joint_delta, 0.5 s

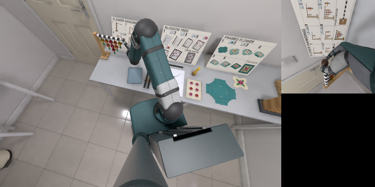R joints -12 52 108 -60 154, 730 143 244, 81 44 39, 53 -25 -81, 19, tips 16 23 124, 15 71 126, 6 44 74. Torso joints 670. Base. Camera -5 161 836, 35 -8 -93, -22 -97 0

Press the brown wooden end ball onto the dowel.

R516485537478500499t500500500i500500500m500500501 B500500500
